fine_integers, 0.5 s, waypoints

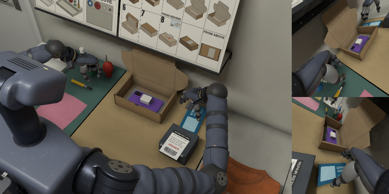R 604 -212 90, 0 0 -100, 46 89 0, 94, tips 15 -7 124, 21 101 125, 4 102 125, -13 102 122, -27 98 106. L 539 222 127, 0 -14 -99, -87 50 -6, 16, tips 15 -25 124, 15 -68 125, 7 -43 74, -10 -40 66, -21 -39 60. Base. Camera -189 -482 1135, 56 34 -76, 50 -87 -2
60385,-21197,9024,-7483,-30501,34,9381,1483,-719,12425,2065,10130,12534,392,10195,12512,-1266,10208,12184,-2725,9753,10578,53852,22150,12691,15316,-26540,1794,1563,1486,-2503,12420,1537,-6798,12547,657,-4335,7396,-990,-4035,6625,-2112,-3925,5958,0,0,0

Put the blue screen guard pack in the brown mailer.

62277,-22333,4864,-1079,-31386,-15,9376,1467,-716,12459,2071,10161,12536,388,10231,12518,-1271,10251,12187,-2809,10132,10391,53860,22161,12676,15314,-26539,1793,1572,1498,-2481,12422,1528,-6814,12546,653,-4339,7351,-992,-4021,6576,-2085,-3927,5973,4,0,-3
